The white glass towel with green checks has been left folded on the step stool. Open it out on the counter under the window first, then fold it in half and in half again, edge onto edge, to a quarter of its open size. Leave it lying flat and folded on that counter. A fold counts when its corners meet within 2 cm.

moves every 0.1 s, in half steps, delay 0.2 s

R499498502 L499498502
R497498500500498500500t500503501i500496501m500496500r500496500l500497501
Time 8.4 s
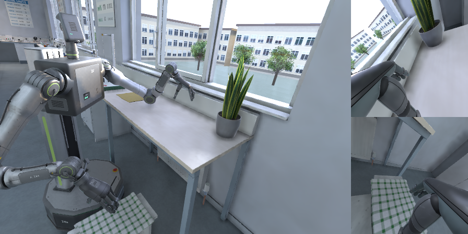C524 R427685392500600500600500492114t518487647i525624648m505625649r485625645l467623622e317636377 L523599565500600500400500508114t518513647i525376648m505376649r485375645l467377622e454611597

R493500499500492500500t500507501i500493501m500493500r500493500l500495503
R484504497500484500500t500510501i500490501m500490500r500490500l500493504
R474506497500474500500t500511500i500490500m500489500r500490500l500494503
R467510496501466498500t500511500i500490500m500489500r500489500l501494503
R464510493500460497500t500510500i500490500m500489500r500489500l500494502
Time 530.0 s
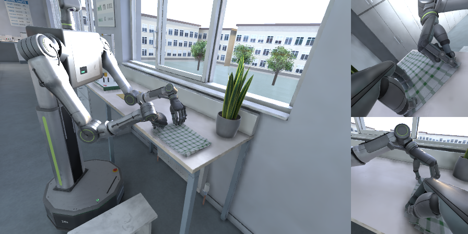C524 R476627491473588540575494566000t512556647i520563650m508554575r488551567l474550561e397617445 L511626508510597478462524589029t518468648i525421649m505421649r485420645l468417630e423607567

hold
L500498503
hold
hold
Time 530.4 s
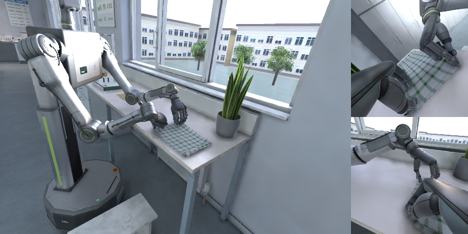C524 R476627491473588540575494566000t512556647i520563650m508554575r488551567l474550561e397617445 L512626509510597478462524589030t518468648i525421649m505421649r485420645l468417630e424607568

hold
hold
hold
hold
hold
hold
Lt500501500
hold
hold
Lt499501500
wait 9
Lt500499500
Lt500499500
hold
hold
R497494500i508457476 L499494502
R496488499t509527487i506467483m500499502r500500502l501499501 L499488502
R494478492500498497500t507500498i501495497m500496505r500496504l501498505 L494476508
R491466482498496493500t506483501i498516500m500498511r500496508l500498506 L487468518503500500500
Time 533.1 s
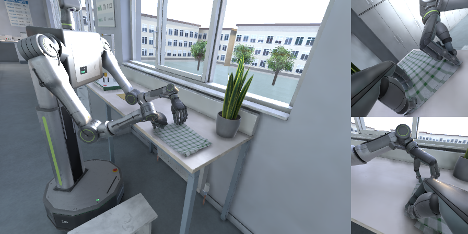C524 R476627491473587540575494566000t512556647i520563650m508554575r488551567l474550561e397617445 L512625510510597478462524589029t518468648i525421649m505421649r485420645l468417630e424606568

R484454463493494486500t505481501i497522501m500500507r500498509l500499505 L478460539506500502500
R475446445490492481500t503481501i498515500m500500505 L468454557509500505500
R471444434487492478500m500500503r500501504l500500502 L462450570510500506500
R470444430487492478500m500500503l500500502 L461452572512500505500
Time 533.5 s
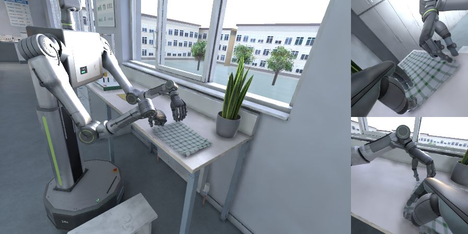C524 R475621486476590537573491567008t518539648i518578650m508552585r488547576l474548567e397617442 L510620514509597480462522590029t518468648i525421649m505421649r485420645l468417630e425606570

R473452441490492481500 L467460561509500505500
R479462454492492485500m500501502l501500502 L474468546507500504500
R488478474 L484480528
Rl501499501
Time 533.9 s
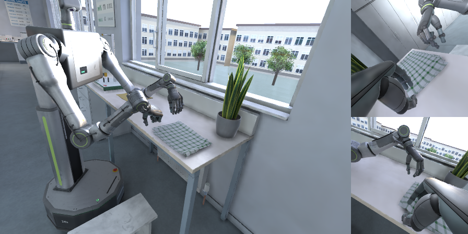C524 R470612475488595530569486571016t518532648i518579649m508552587r488548578l474548569e396616430 L504612526507599485461516591029t518468648i525421649m505421649r485420645l468417630e425607579

Rl500499501
Rl500499501
hold
Rt500498500i500502500
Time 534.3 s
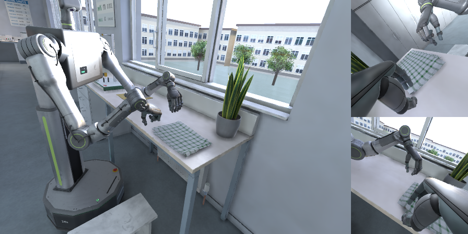C524 R470610472489595528567486573016t518532648i518579649m508552589r489548578l475547571e396615426 L502611528506599487461515591029t518468648i525421649m505421649r485420645l468417630e425606582

R500498497499496494500t500495500i500506500
R501498496502492488500t500491500i500509500
R505498491502486478500t500489500i500511500
R509498489505480473500t500489500i500511500
R512500486505476465500t500489500i500511500
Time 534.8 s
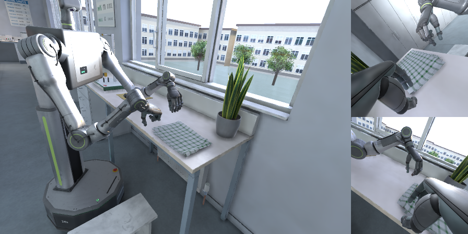C524 R470610472492596528564483575026t518525648i518587649m508552589r489548578l475546571e396615425 L502611528506599487461515591029t518468648i525421649m505421649r485420645l468417630e425606582

R512500486507474464500t500489500i500511500
R510500485507474464500t500489500i500510500
R510498485505476465500
R510500485505476465500
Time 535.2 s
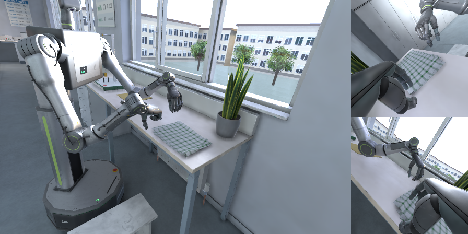C524 R473610470507595531548469582047t518512648i518601649m508552589r489548578l475546571e393615420 L502611528506599487461515591029t518468648i525421649m505421649r485420645l468417630e425606582

R512500486505476465500
R513502485507474464500
R513500485507474464500
R513500485507474464500
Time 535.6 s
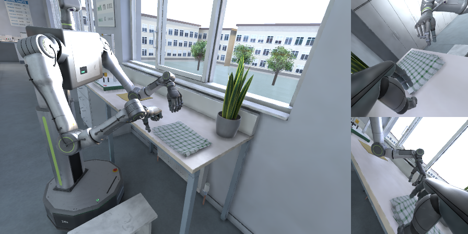C524 R476610467522590537527458587055t518506648i518605649m508552589r489548578l475546571e390615414 L502611528506599487461515591029t518468648i525421649m505421649r485420645l468417630e425606582

R512500486505476465500
R513502487504476464500
R513502487503474466500
R512502489498472467500
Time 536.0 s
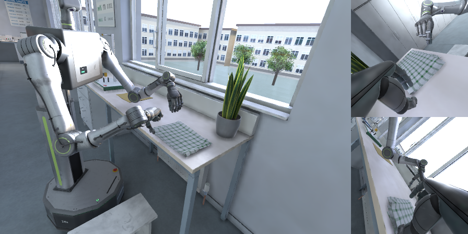C524 R479611465534583545503451587055t518506648i518605649m508552589r489548578l475546571e390613410 L502611528506599487461514591029t518468648i525421649m505421649r485420645l468417630e425606582

R509502495490472471500
R508504499482472475500
R506506502478472476500
R505506504477472478500
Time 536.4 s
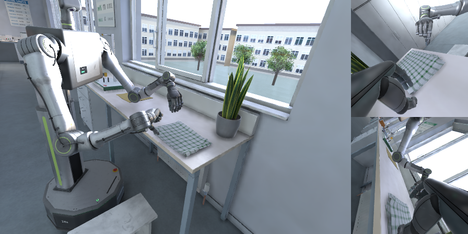C524 R482611463542576550479455587055t518506648i518605649m508552589r489548578l475546571e392612407 L502611528506599487461514591029t518468648i525421649m505421649r485420645l468417630e425606582

R503506505474472478500
R503504505474472478500
R503506505474472478500
R505506504474472478500
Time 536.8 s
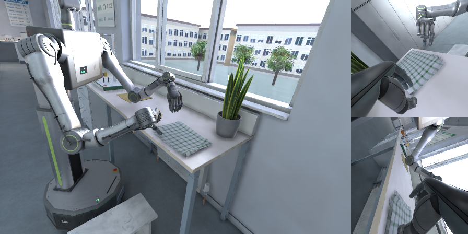C524 R483613463545576546458472587055t518506648i518605649m508552589r489548578l475546571e398610410 L502611528506599487461514591029t518468648i525421649m505421649r485420645l468417630e425606582

R506506505474472478500
R505508504477474481500
R502512504480478483500
R500520503486484488500
